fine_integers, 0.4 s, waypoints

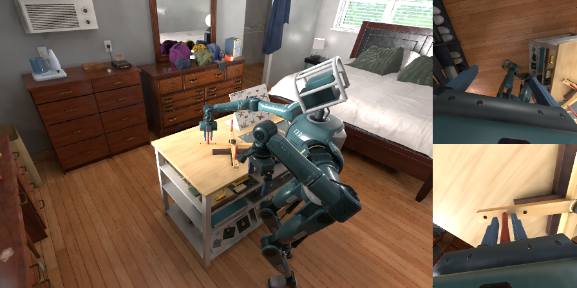R 586 -301 118, 0 0 -100, -97 -23 0, 27. L 309 382 387, 0 0 -100, 39 -92 0, 110. Base. Camera 396 1053 978, 8 -83 -55, -99 -12 3
58594,-30051,11777,-24652,19460,-19,2743,30933,38151,38705,30776,6237,-29,11000,0,0,0

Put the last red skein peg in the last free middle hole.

58602,-30231,15058,-24686,19416,-16,2743,30951,38130,38661,30862,6058,-15,11000,-21,-25,-4
